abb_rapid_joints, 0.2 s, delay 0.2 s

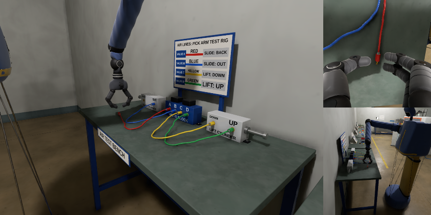R joints 99 16 -126 107 -55 -1 12, 664 -12 55, 0 0 -100, -97 23 0, 30, tips 0 -27 159, 15 26 160, -15 25 160. Torso joints 847. Base. Camera 201 -1026 336, 60 76 -25, 79 -62 0
MoveAbsJ [99.3,15.6,-126.4,107.3,-55.5,-1.3,12.0], vmax, fine, tool0;
g_MoveTo 29.8;
Set_thumb [0.0,-26.8,158.8];
Set_index [15.2,25.7,160.1];
Set_middle [-15.2,25.3,160.2];
Set_torso [847.3];
Set_base [0.0,0.0,0.0];

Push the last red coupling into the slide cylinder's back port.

MoveAbsJ [95.3,16.4,-124.3,105.6,-57.0,-3.7,9.4], vmax, fine, tool0;
g_MoveTo 29.9;
Set_index [15.2,25.8,160.1];
Set_middle [-15.2,25.1,160.3];
Set_torso [850.1];
